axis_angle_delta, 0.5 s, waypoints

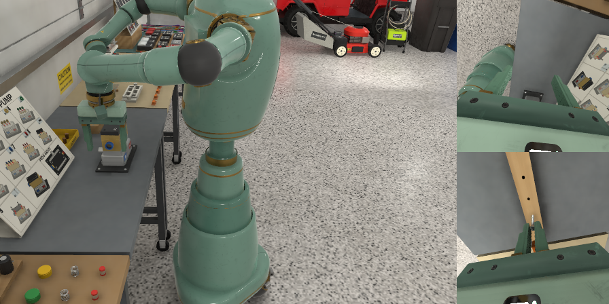R 447 -351 953, 1 0 -100, 98 -21 1, 9. L 398 328 1070, 0 0 -100, 98 -21 0, 77. Base. Camera 331 1276 1567, -24 -84 -49, -97 25 4

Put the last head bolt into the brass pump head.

right position: -0.1 0.6 8.1; rotation: 0.02 0.03 1.00 7.3; gripper: 0.0
left position: 0.0 0.0 0.0; rotation: -0.09 -0.97 -0.23 0.1
base: 0.0 0.0 0.0
